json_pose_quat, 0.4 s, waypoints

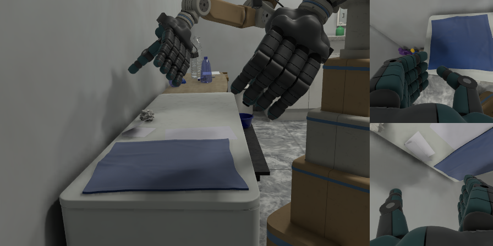R 713 -299 203, 71 0 -70, 0 100 0, 156, tips 0 -96 181, 43 93 184, 14 93 184, -14 93 184, -43 93 184. L 773 150 178, 56 -26 -79, -59 -79 -16, 22, tips 0 28 179, 43 -20 183, 14 -20 183, -14 -20 183, -43 -20 183. Camera 1286 561 292, -61 -75 -25, -77 64 -4
{"right": {"position": [0.713, -0.299, 0.203], "rotation": [0.387, 0.001, 0.922, 0.002], "gripper": 0.156, "thumb": [0.000, -0.096, 0.181], "index": [0.043, 0.093, 0.184], "middle": [0.014, 0.093, 0.184], "ring": [-0.014, 0.093, 0.184], "little": [-0.043, 0.093, 0.184]}, "left": {"position": [0.773, 0.150, 0.178], "rotation": [0.027, 0.888, -0.323, 0.325], "gripper": 0.022, "thumb": [0.000, 0.028, 0.179], "index": [0.043, -0.020, 0.183], "middle": [0.014, -0.020, 0.183], "ring": [-0.014, -0.020, 0.183], "little": [-0.043, -0.020, 0.183]}}

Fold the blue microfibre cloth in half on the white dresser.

{"left": {"gripper": 0.110, "thumb": [0.000, 0.079, 0.186], "index": [0.043, -0.073, 0.188], "middle": [0.014, -0.073, 0.188], "ring": [-0.014, -0.073, 0.188], "little": [-0.043, -0.073, 0.188]}}
